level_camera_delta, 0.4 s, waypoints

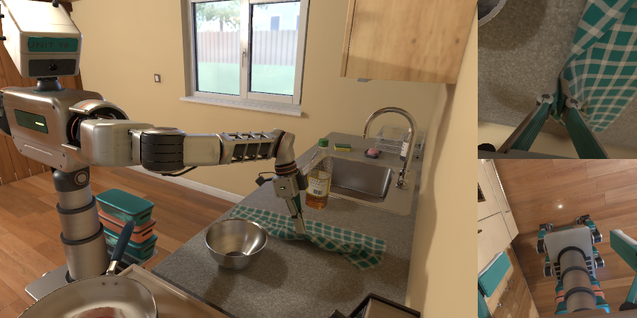R -844 356 710, 0 100 0, -84 0 54, 144. L 193 504 756, 27 95 -15, 49 0 87, 0. Camera 1499, 0 35 94, 100 -1 0

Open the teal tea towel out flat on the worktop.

R500500500500500500501 L490544483500500501499
